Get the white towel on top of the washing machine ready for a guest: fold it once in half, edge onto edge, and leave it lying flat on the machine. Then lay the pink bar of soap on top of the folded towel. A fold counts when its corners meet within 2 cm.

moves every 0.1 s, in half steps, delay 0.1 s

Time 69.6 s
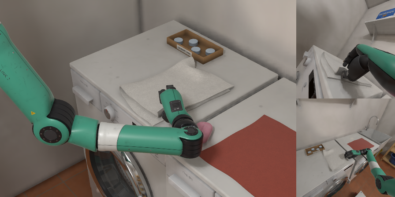C536 R503724548491568572491427568016t521541653i530577655m506578654

Ri500494500m500496500
Rt500504500i500494500m500496500
R499496499t500505500i500494500m500495500
R497492497i500493499m500495500
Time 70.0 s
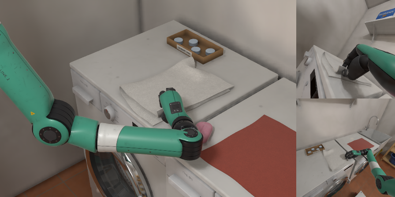C536 R503724547491568572491427568006t522544653i530569655m506573654

R496488499t500505500i500493499m500495500
R496488499t500507500m500495500
Rt500502499i500496499m500494500
Rm500494499
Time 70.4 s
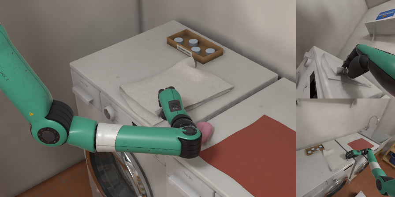C536 R502722546491569572491427568001t522545655i530566656m506568655

Rt500508498i500494498m500498499
Rt501520495i499489496m500496497
Rt502531490i499483493m500493496
Rt503537485i498477490m501490494
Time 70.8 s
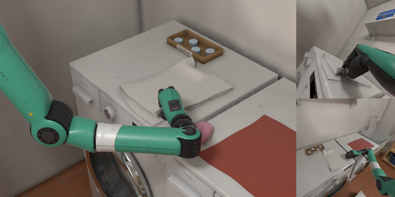C536 R502722546490569572491427568000t522545655i530563655m506566655

hold
hold
hold
hold
R496494499
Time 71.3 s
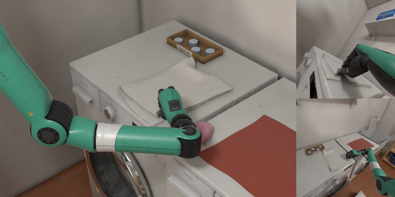C536 R502722546490568572491427568000t524547655i532562655m506562653

R491488497
R490488496497500500500
R490490493494500500500
R487494491494500500500
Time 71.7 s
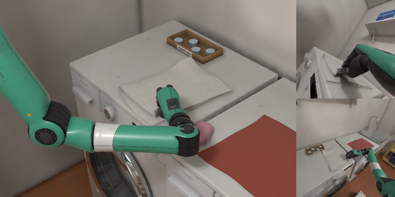C536 R501720546491569572491428569000t524547655i532562655m506562653

R487500491
R487506491
R488508492
R493506496
